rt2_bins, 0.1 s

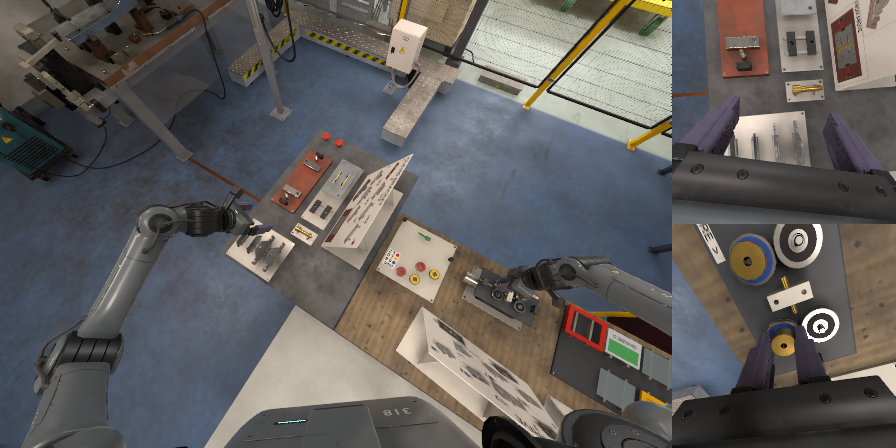R 260 -620 93, 0 0 -100, -70 71 0, 26. L 524 229 250, 37 -41 -84, -77 -64 -3, 94. Camera 216 -4 932, 36 -3 -93, -8 -100 0

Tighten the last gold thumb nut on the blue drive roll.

0 128 128 128 128 128 128 145 128 128 128 128 128 128 0
